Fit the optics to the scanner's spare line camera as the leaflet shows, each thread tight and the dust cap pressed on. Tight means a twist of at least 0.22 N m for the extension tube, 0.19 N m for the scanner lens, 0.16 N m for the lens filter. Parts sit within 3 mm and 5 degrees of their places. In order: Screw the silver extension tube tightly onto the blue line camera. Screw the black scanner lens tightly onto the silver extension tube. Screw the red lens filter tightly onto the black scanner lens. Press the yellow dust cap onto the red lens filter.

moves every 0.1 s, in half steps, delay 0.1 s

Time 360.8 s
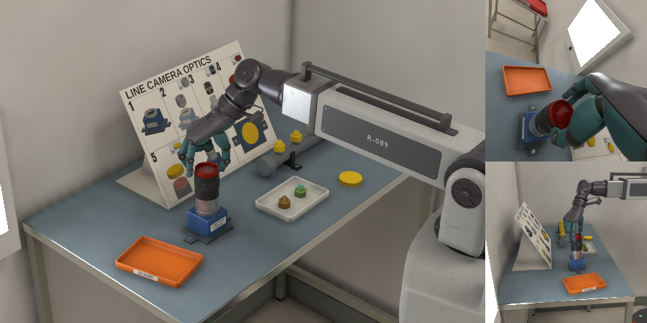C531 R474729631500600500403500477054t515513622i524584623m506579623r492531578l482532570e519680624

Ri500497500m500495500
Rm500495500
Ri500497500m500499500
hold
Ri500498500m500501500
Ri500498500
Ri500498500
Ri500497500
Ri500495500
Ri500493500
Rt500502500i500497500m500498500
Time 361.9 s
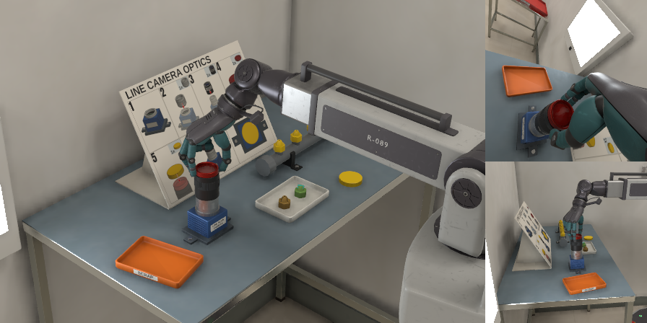C531 R474729631500600500403500477051t515510622i524575623m506576623r492531578l482532570e519680624

Rt500509499i499494499m500494498r500500498l501500499
Rt501517498i499491499m500491498r500499496l501499496
Rt501519497i499488498m500489497l502499496
Rr500499496l502499496
Rt501520496i499485498m500487497r500499496l502500496
Rr500499496l501499496
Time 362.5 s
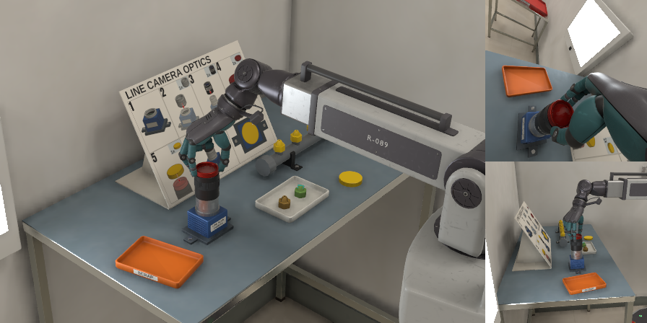C531 R474729631500600500403500477045t516514622i524574623m506574623r492530575l483531566e519680624

Ri498486498r500499496l501499496
Rr500499496l500499496
hold
R501500502500504500500r500499496l500500498
R501500502500510500500r500499496l501501498
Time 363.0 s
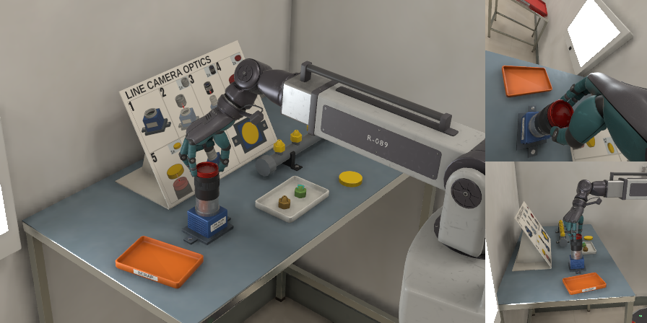C531 R474729631500600500403500477045t516514622i524574623m507574623r492529569l483530560e519680624

R499502502500514500500
R499502502500518500500
R501502502500524500500r500500497l500500499
R501502502500532500500
R499502502500534500500
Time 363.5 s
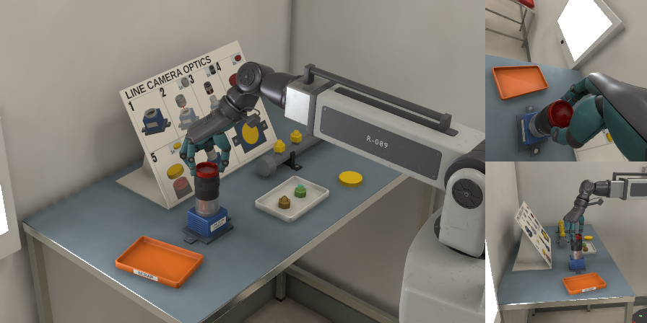C531 R474729631500600500400500493045t515514622i524573623m507574623r492528566l484531557e520680621

R499502502500536500500
R499502502500536500500
R501502502500536500500
R501502502500536500500t503521496r500501498
R499502502502534499500
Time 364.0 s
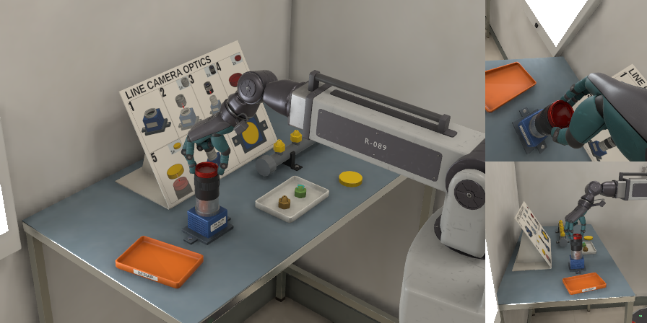C531 R474729631500600500404500527045t514514622i524573623m507574623r492528565l483531556e522680613

R501502502502534499500
R501502502500536500500
R500502500500536500500t504521495m499488496
R500502500500536500500
R500502500499536498500
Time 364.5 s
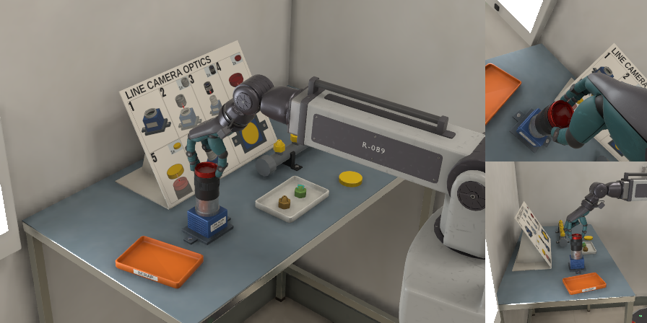C531 R474729631499600500418499557045t514514622i524573623m506574623r492529564l483531556e520680605

R498502501499536498500
R498500501500536500500
R500502500500536500500
R498502501499534498500
R498502501499534498500
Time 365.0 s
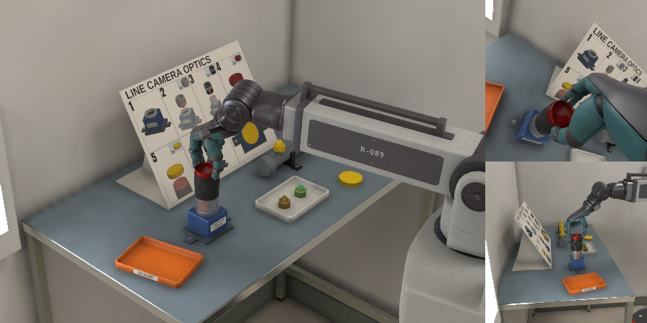C531 R474729631499600500442499582045t515514622i524573623m506574623r492529564l483531556e515680599

R498502499500536500500
R498502501499536498500
R498502501499536498500
R498502499500536500500
R498502499499536498500
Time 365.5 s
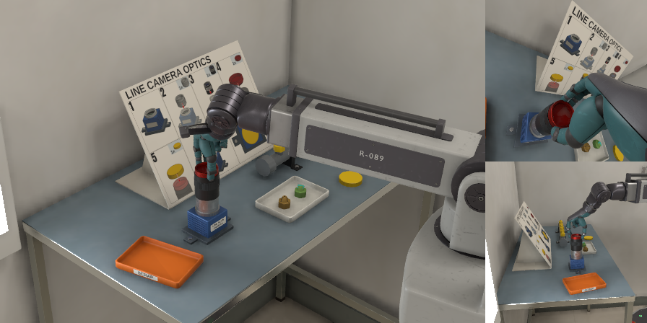C531 R474729631499600500473500596045t514514622i524573623m506574623r492529564l483531556e508680595

R498502499499536498500
R498502499499534498500
R498502499499534498500t506520496
R498502499498536499500
R498502499498536501500
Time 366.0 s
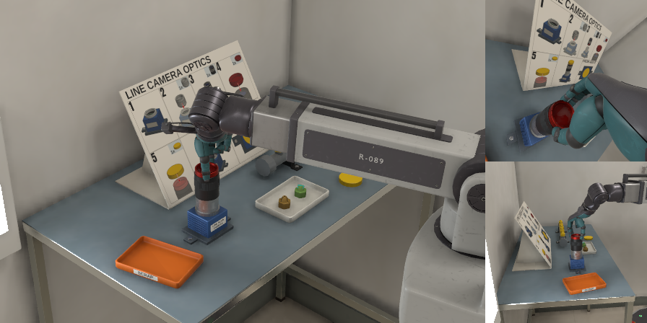C531 R474729631500600501506499600044t513515622i524573623m506574623r492529564l483531556e499680594

R498502499500536500500t508520496
R498502499499536498500
R498502499498538499500
R498502499498538499500t510520495m500486496
R498502499498536499500
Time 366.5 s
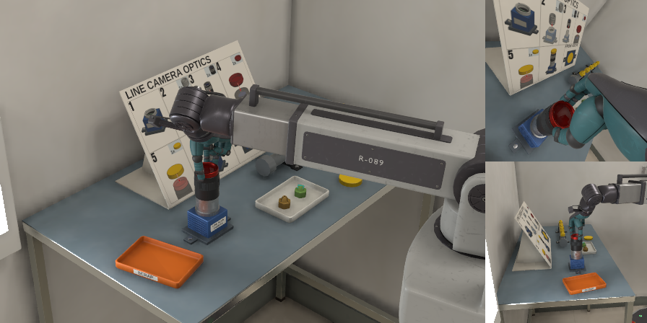C531 R474729631499600501539499592044t512515622i525573623m506575623r492529564l483531556e490680595

R499502498498536499500
R500502500498538499500
R499502498498538499500
R501502496498538499500t503518496m498484495
R502502493498538499500
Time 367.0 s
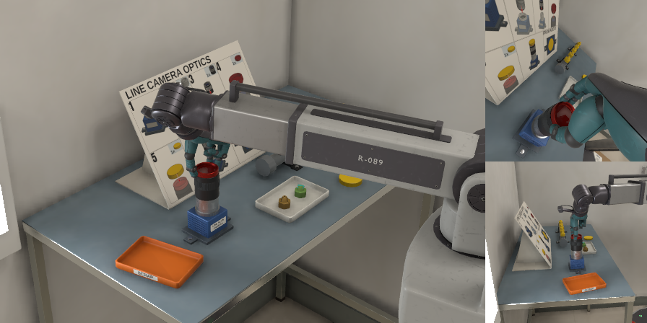C531 R473729632500600501568499574042t520517621i525572623m507576623r492529564l483531556e481680599

R504502493498534499500t499515497m498483495
R504502491496528499500
R502502491496524499500
R500502494498520501500
R500502494498514501500
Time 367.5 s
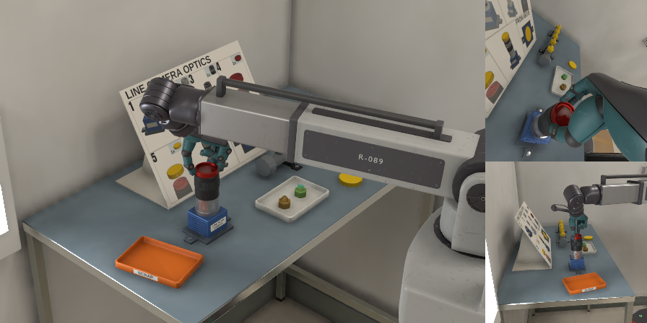C531 R474729632500600501585500552042t519517622i525572623m506576623r492529564l483531556e475680604

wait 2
Rt501513498i498491499m500487497
Rt500504499i499497499m500496499r500500499
Rt500499500i500501500m500501500r500500499
Rr499500500
Rt500499500i499500500m499500500r499500500
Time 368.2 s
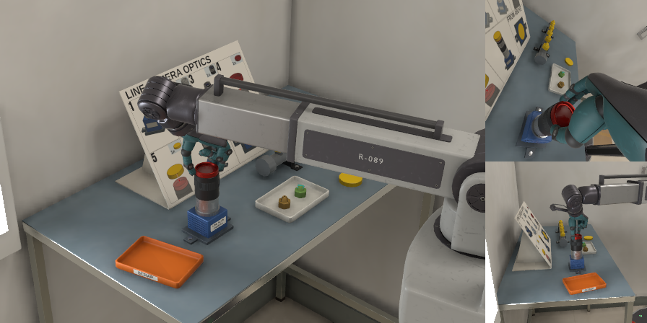C531 R474729632500600501588500547045t517516622i526573623m507578623r493529564l483531556e475680605

Rt500499500i499499500m499500500r500500499
Rt500497500i499501500m500502500r500500499
Rt499494500i499506499m500506499r500500503l500499503
Rt499492500i499513499m500510499r500499505l500500508
Rt498491500i498516499r499502509l500500507
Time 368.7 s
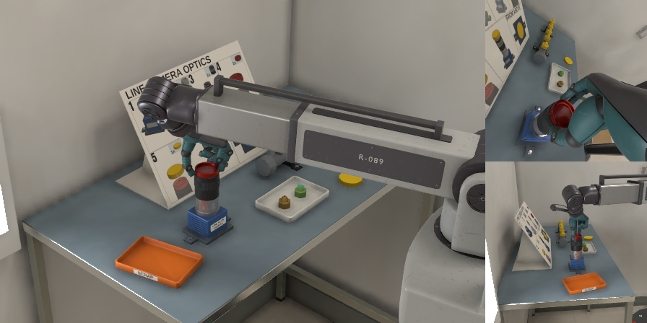C531 R474729631500600501588500547053t517512622i525578623m506581623r492528565l483530557e474680605

Rt499495500i498508500r499501506l499502510
Rt499499500i499501500
Rt499502500r500501503
Rr500501503
Rt500501500l501501502
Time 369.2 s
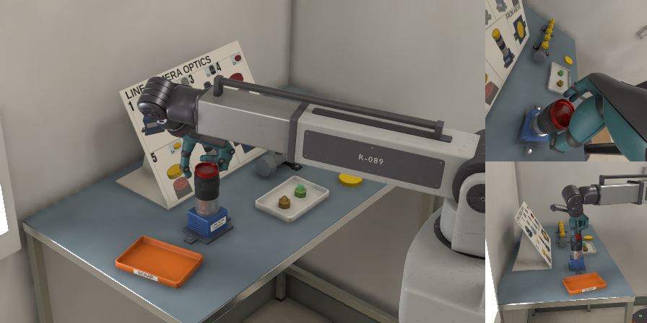C531 R474729631500600500588500547069t515506622i524589623m506589623r492530576l481532568e474680605

Rr500501502l501501502
hold
R501498502
R500486500500498500500l500500501
R501474502500494500500t500499500i500501500m500501500
R503466503500490500500
R511464510500486500500i500501500
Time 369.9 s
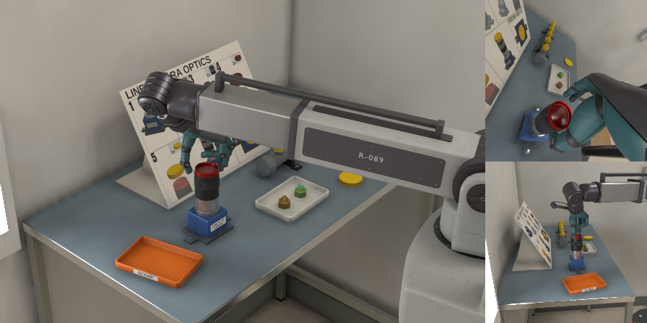C531 R474725631500600500587500549069t515506622i524590623m506590623r492531578l482532570e475678605

R534478526499488498500t500498500i500501500m500501500
R557496543500492500500i500501500m500502500
R567506551500494500500i500501500
R570508548i500501500
R568506546500498500500
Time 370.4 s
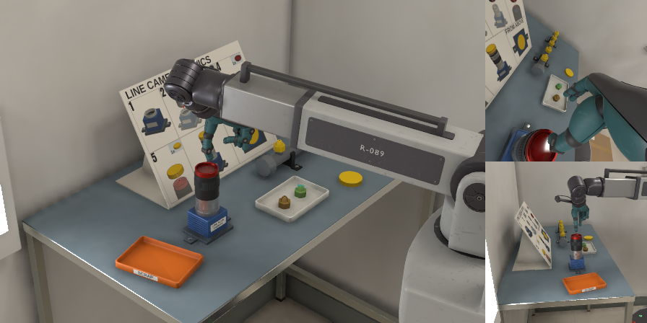C531 R487722640500600500582500557073t515504622i524591623m506592623r492531578l482532570e487674609

R567506549500496500500t500499500
R569508550
R573510551502498499500
R574512547502498499500
R573516543501498498500i500501500m500501500
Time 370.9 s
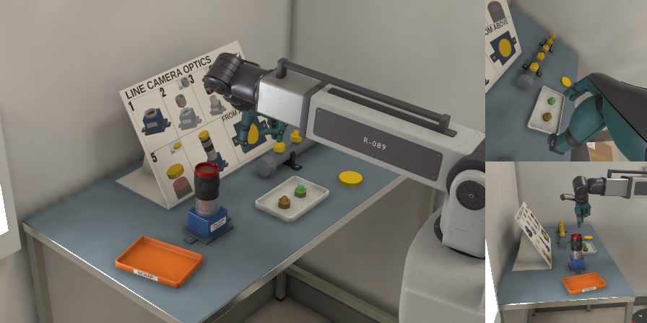C531 R507725653499600500581501559074t515503622i524592622m506592623r492531578l482532570e506676619

R571520541501496498500
R570522539
R568524540500498500500
R568526538
R567530536502498499500
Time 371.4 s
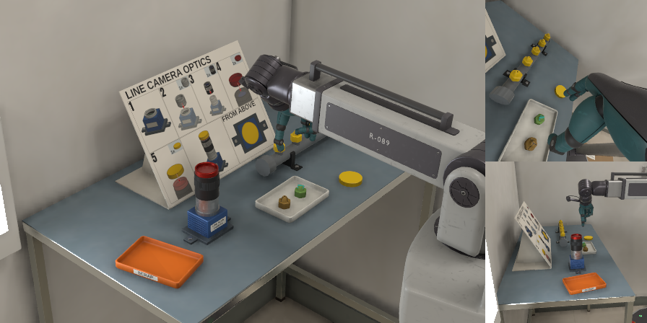C531 R527730664500600499579501561075t515503622i524592622m506593623r492531578l482532570e524680627

R567534536
R566536538
R564540539499498498500
R560542540
R558544539502500499500
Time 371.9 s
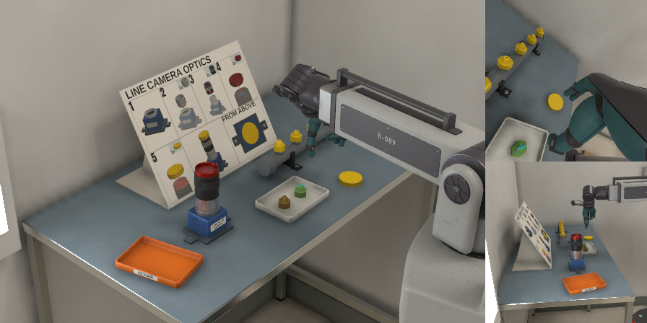C531 R546741674500600499578501563075t515503622i524592622m506593623r492531578l482532570e540688634

R553552536
R547558531
R537556523
R527550518
R518538512
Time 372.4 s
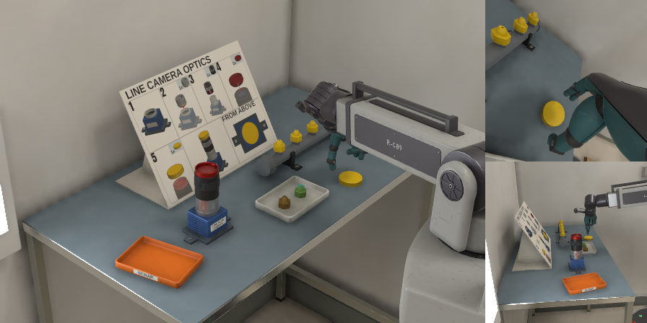C531 R559755683500600500578500563075t515503622i524592622m506593623r492531578l482532570e552700641

R510528508
R505514505
R501504502
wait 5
R496500501
hold
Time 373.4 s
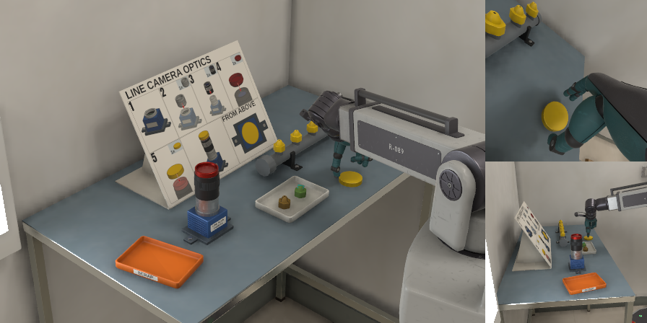C531 R562760684500600500578500563075t515503622i524592622m506593623r492531578l482532570e554705642

hold
hold
R500504500
R502508501
R502510501
R502514501
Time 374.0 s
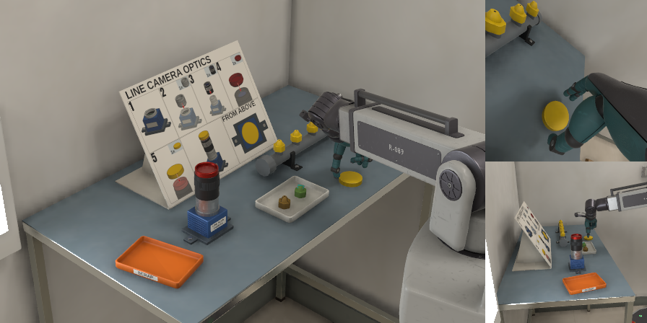C531 R562761684500600500578500563075t515503622i524592622m506593623r492531578l482532570e554706642

R502518501
R502520501
R501518502
R499516502
R498512501
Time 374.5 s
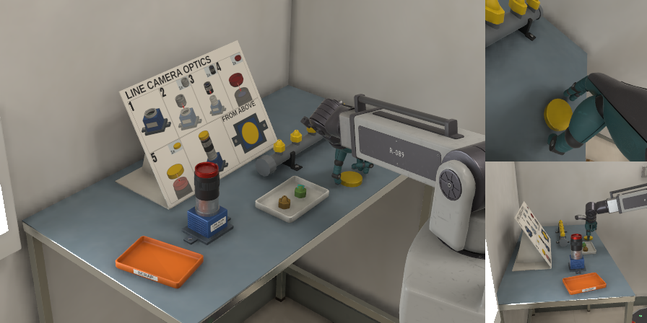C531 R563766684500600500578500562075t515503622i524592622m506593623r492531578l482532570e555709642

R498508501
hold
hold
Rt500501500i500498500m500498500
Rt500505500i500495501m500494500
hold
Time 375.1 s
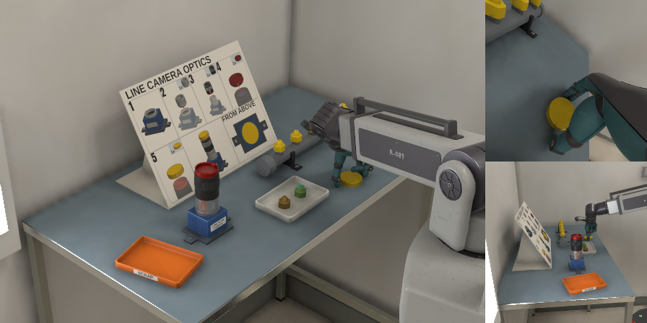C531 R563767684500600500578500563073t515503622i524591622m506592623r492531578l482532570e554711643

Ri500494500m500495500
Rt500504500i500496500m500495500
Ri500497500m500495500
Rt500503500i500495500m500495500
Rt500504500i500495500m500495500
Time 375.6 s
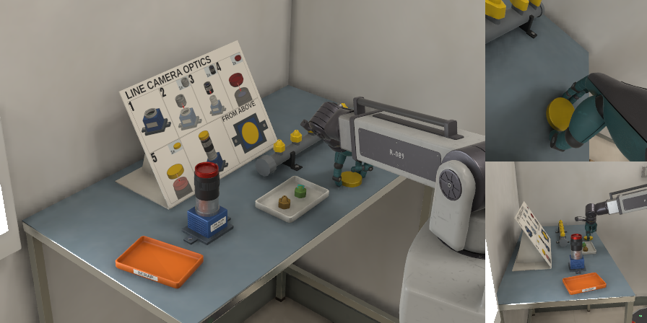C531 R563767684500600500578500563061t515508622i524584623m506583623r492531578l482532570e554711643

Rt500504500m500495500
Rt500505500i500496500m500495500
Rt500499500i500495500m500501500
Rt500507499i500497500m500497499r500500499l501500500
Rt501514498i499495500m500494499r500499496l501499497
Rt501521496i499492499m500491498l502499496
Rt501519497i499490499m500490498r500499496
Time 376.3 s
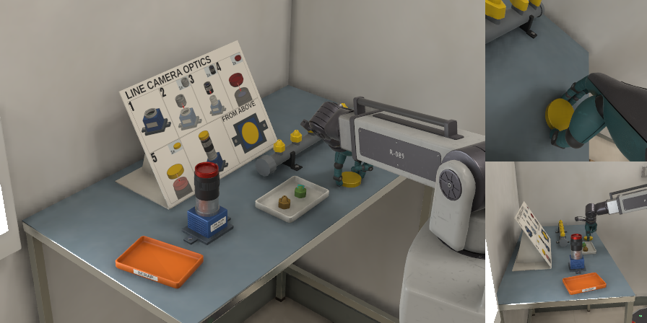C531 R563767684500600500578500563053t515511622i524580623m506580623r492531577l482532570e554711643

Ri499488499m500489498r500499496l502500496
Rr500499496l501499496
Rr500499496l501499496
Rr500499496l501499496
Rr500499496l501500497
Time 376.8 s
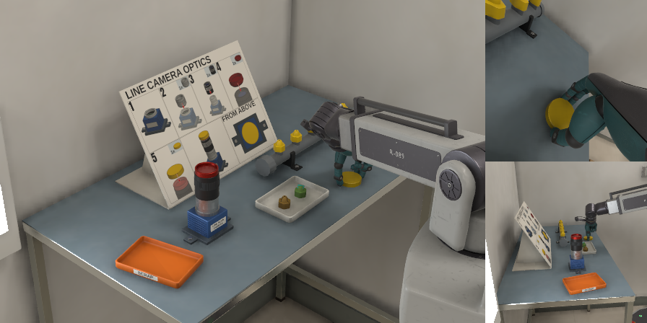C531 R563767684500600500578500562052t515512622i524580623m506579623r492529571l483530562e554711643

R498496501r500499496l501500497
R498488501r500499496
R499484502
R499484502t501519496i499489499r500500497l500501499
R496482501
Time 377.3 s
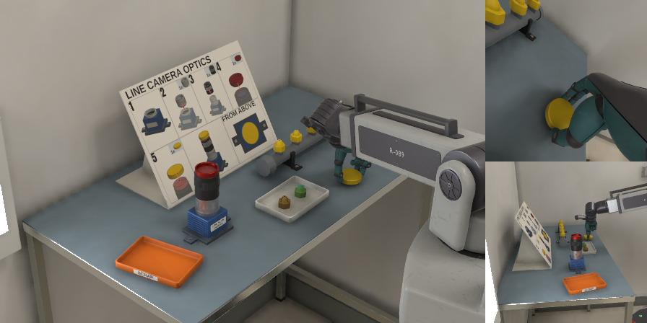C531 R563765684500600500578500563052t515512622i524579623m506579623r492528567l484530558e554709643

R496476499
R493466498r499501498
R491456496
R486444493
R479434489
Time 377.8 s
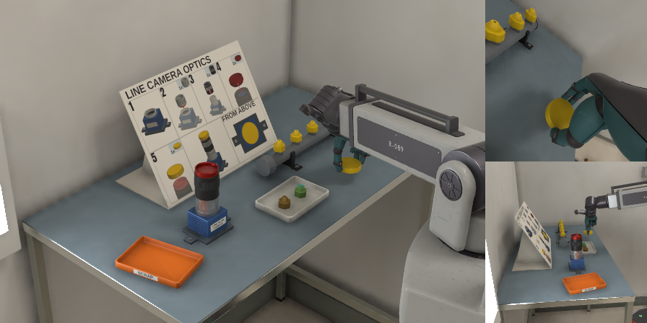C531 R561755683500600500578500562052t515513622i524580623m506579623r492529565l483531557e554702642

R467438484
R459448478
R452454473
R449456470
R444460469
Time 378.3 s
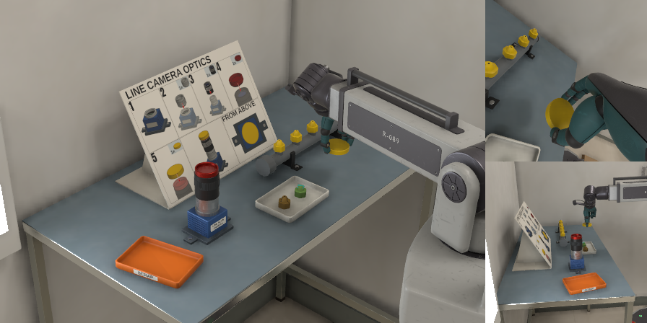C531 R551739677500600501578500562052t515513622i524580623m506579623r492529565l483531557e546689637

R440464468
R439468466
R441470466
R441470466
R441474466
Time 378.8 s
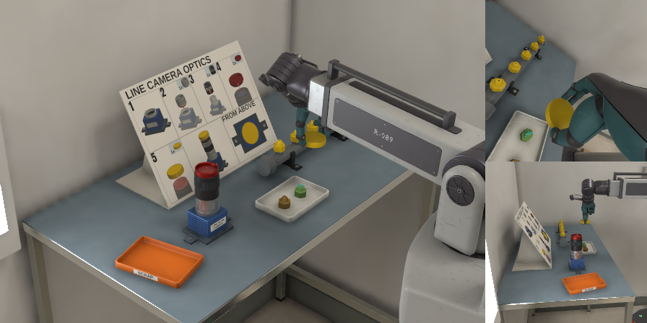C531 R535729668500600501578499562052t515513622i524580623m506579623r492529565l483531557e534681630

R439476466
R439480464
R438486462
R438490462
R437492465
